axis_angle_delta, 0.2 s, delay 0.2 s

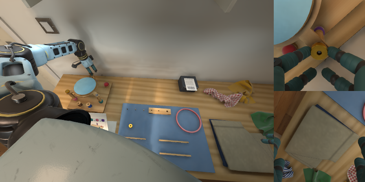R 378 -440 282, 0 0 -100, 50 87 0, 112, tips 19 -66 131, 19 66 131, -19 66 131, -19 -66 131. L 431 584 144, 7 -2 -100, 38 93 1, 20, tips 19 18 130, 19 -19 130, -19 -12 128, -19 11 128. Base. Head 29 57. Camera 114 33 719, 47 26 -84, 48 -88 0

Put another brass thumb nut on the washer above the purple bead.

right position: 0.0 0.0 0.0; rotation: -0.93 -0.37 -0.09 0.1; index: 0.0 0.0 0.0; middle: 0.0 0.0 0.0; ring: 0.0 0.0 0.0
left position: -0.5 -0.7 -0.1; rotation: 0.00 0.00 -1.00 25.8; gripper: 0.6; thumb: 0.0 -0.4 -0.1; index: 0.0 0.7 -0.2; middle: 0.0 0.0 0.0; ring: 0.0 0.0 0.0
base: 0.0 0.0 0.0
head: 0.0 -0.1
